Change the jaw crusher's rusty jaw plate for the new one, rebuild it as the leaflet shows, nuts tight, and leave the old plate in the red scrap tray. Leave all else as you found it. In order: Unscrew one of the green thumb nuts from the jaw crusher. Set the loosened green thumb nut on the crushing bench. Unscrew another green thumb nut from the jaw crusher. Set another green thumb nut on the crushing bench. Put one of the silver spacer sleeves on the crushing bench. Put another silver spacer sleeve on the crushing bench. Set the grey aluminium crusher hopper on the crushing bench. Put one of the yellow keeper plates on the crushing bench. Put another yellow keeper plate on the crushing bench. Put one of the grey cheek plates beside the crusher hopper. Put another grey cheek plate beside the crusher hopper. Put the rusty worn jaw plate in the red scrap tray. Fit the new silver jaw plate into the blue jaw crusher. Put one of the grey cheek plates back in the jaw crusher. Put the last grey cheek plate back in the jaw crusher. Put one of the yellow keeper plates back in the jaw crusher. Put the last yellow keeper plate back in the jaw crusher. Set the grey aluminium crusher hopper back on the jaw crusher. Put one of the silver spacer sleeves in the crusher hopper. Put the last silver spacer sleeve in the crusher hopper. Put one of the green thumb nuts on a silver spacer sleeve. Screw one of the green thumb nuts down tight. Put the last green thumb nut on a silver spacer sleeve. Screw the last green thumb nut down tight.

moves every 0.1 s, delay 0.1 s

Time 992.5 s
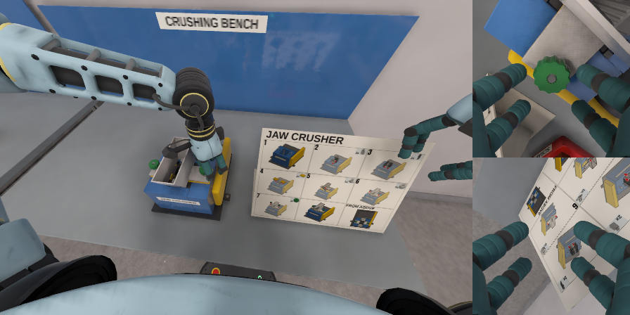C552 R589557294501600500459500591037t519474631i519526631m481526631r481474631e626536237 L482591314500600500448500585041t519528631i519472631m481473631r481527631e413512293

Lt500495500i500506500m500505500r500495500
L499499499t500489500i500511500m500510500
Li500507500m500505500r500495500
Lt500496500i500505500m500505500r500495500
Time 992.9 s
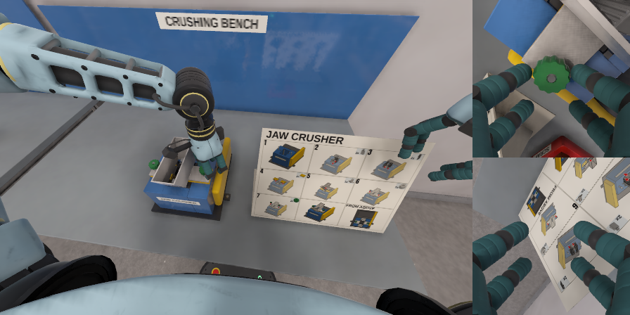C552 R589557294501600500459500591037t519474631i519526631m481526631r481474631e626536237 L482591314500600500448500586026t519521631i519479631m481479631r481523631e413511293

Lt500501500i500499500m500504500r500495500
Lt500494498i500509497m500508497r500492497
Lt500481492i500528487m500526488r500474488
Lt500471485i500541475m500538476r500462476
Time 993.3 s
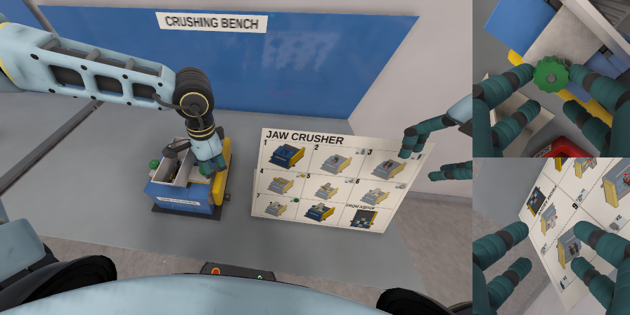C552 R589557294501600500459500591037t519474631i519526631m481526631r481474631e626536237 L482591314500600500448500586024t519520631i519480631m481488628r481513628e413512293

L499499499500502500500t500471485i500541474r500468479
L500499497500515500500t500474487i500539477m500521486r500479486e498505503
L501498494501530500500t500476489i500536480m500518488r500481489
L501498493501541500500t500478490i500534482m500517490r500483490
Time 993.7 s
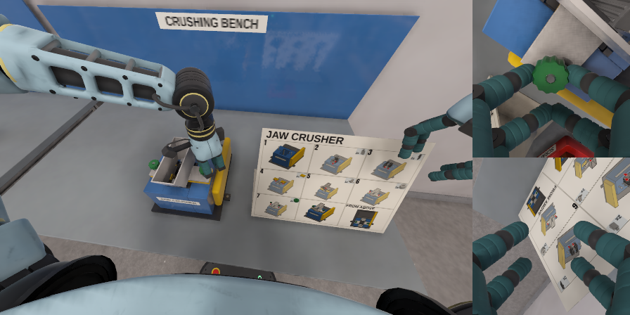C552 R589557294501600500459500591037t519474631i519526631m481526631r481474631e626536237 L482591314500600500461500592022t519518630i519481630m481496625r481506625e412513294

L501498492500545500500t500478491i500533483m500515491r500484491e496509504
L500498491500546500500t500479492i500532484m500514492r500485492
L499498491500547500500t500480492i500531485m500514493r500486493
L498498491500547500500t500480492i500529486m500512493r500487493e494509502
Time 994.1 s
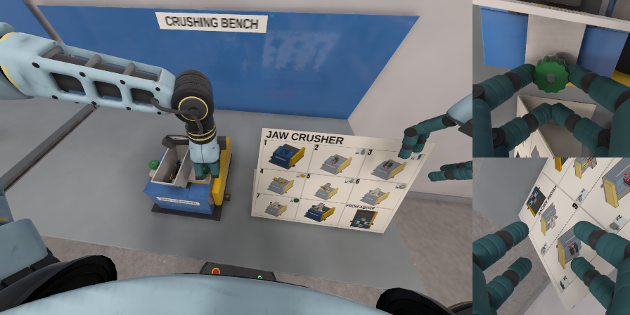C552 R589557294501600500459500591037t519474631i519526631m481526631r481474631e626536237 L483591311500600500513500599022t519519630i519481631m481495626r481506626e411515294

L496499491500547500500t500482493i500528488m500511495r500489495
L495499491500547500500t500483494i500525489m500509496r500491496
L494499492500544500500t500484495i500524491m500507497r500493497e492509501
L495499494500532500500t500485495i500522491m500506497r500494497
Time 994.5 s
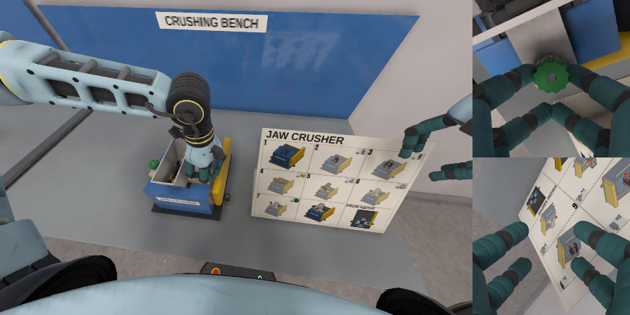C552 R589557294501600500459500591037t519474631i519526631m481526631r481474631e626536237 L482591309501600500562499578023t519519631i519481631m481495626r481506626e408518295

Lt500486496i500520493m500504498r500496498
Lt500487496i500517494m500502499r500498499
Lt500489497i500515495m500501500r500499500
Li500513495m500499500r500501500
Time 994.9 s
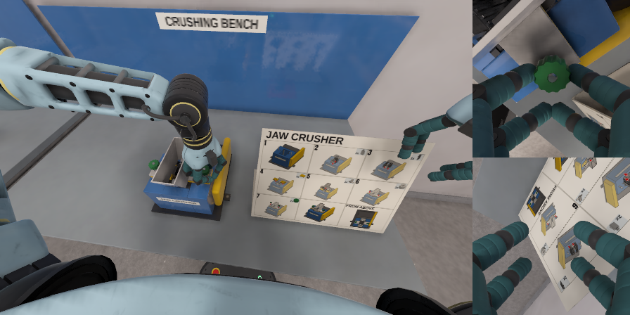C552 R589557294501600500459500591037t519474631i519526631m481526631r481474631e626536237 L481591308501600500573499568023t519520631i519481631m481493627r481508627e407519295

Lt500491497i500512496m500498501r500502501
Li500510496m500497501r500503501
Lt500492498i500510497
L499500499500496500500t500494499i500507498
L500500500500483500500t500498500i500502500m500501500r500499500
L501500502500469500500t500501500i500499500m500500499r500500499
L502500505500459500500t500503500i500497500m500498500r500502500e508493501
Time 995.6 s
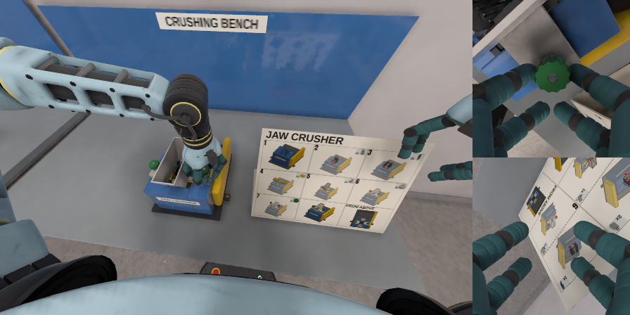C552 R589557294501600500459500591037t519474631i519526631m481526631r481474631e626536237 L481591309501600500566499575025t519521632i519480631m481492628r481510628e408518295

L502500507500454500500t500505500i500494500m500493501r500507501
L502500507500453500500t500509499i500491500m500485503r500514503e508494501
L502499507500453500500t500505499i500494500m500485503r500514503
L501499507500453500500m500487502r500511502
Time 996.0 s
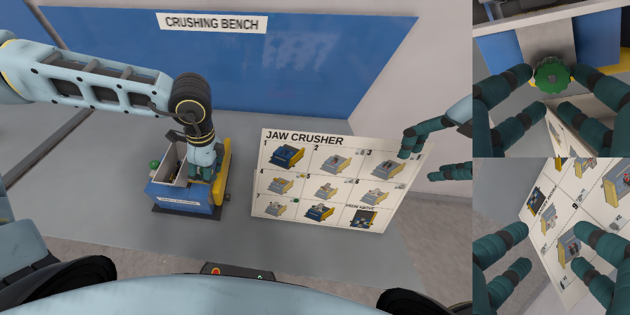C552 R589557294501600500459500591037t519474631i519526631m481526631r481474631e626537237 L482591311500600500520500598039t519528631i519474631m481483629r481518629e410516295

L500499506501453500500t500499500m500492501r500507501e506493498
L498500506500453501500
L497500506500457500500
L497500504500470500500
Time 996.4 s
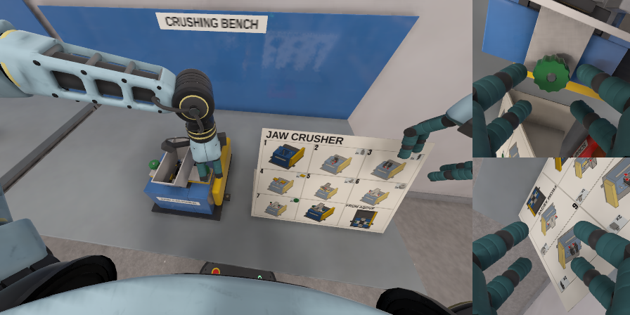C552 R589557294501600500459500591037t519474631i519526631m481526631r481474631e626536237 L483591313500600500466500594041t519528631i519472631m481473631r481527631e412513294

hold
hold
hold
hold
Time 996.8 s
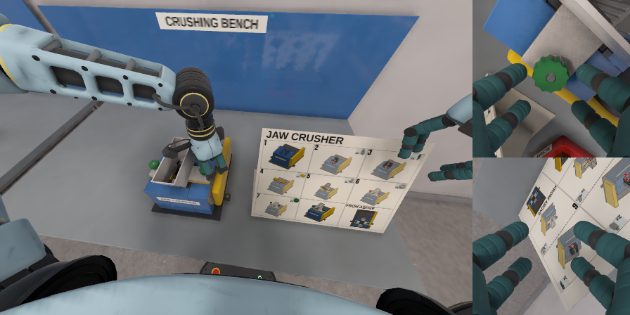C552 R589557294501600500459500591037t519474631i519526631m481526631r481474631e626536237 L482591314500600500449500586040t519528631i519472631m481473631r481527631e412512293

Lt500499500i500502500r500500501
Lt500489500i500505500m500510501r500491501
Lr500490500
Lt500495500i500506500m500505500r500494500
Li500506500m500504500r500496500
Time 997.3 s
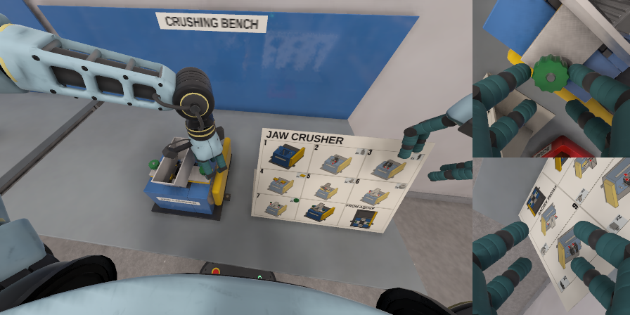C552 R589557294501600500459500591037t519474631i519526631m481526631r481474631e626536237 L482591315500600500449500586028t519521632i519477631m481481631r481520631e412512293

L500500498500499500500i500502500r500498500
Lt500489497i500513496m500514496r500487496
Lt500481493i500524490m500525489r500476489
Lt500476490i500530485m500529484r500471484
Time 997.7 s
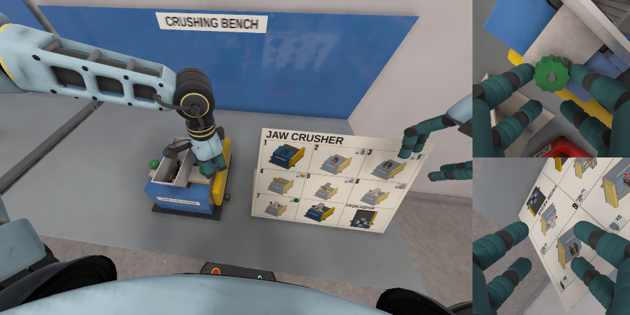C552 R589557294501600500459500591037t519474631i519526631m481526631r481474631e626536237 L482591314499600500448500585025t519520631i519479631m481492628r481509628e413512293

L500499498500510500500t500480492i500526488m500517490r500483490
L500499495500524500500t500485494i500521491m500508495r500491495e497506503
L501499493500537500500t500487496i500517494m500505498r500495498
L500499491500544500500t500489497i500515495m500503499r500497499
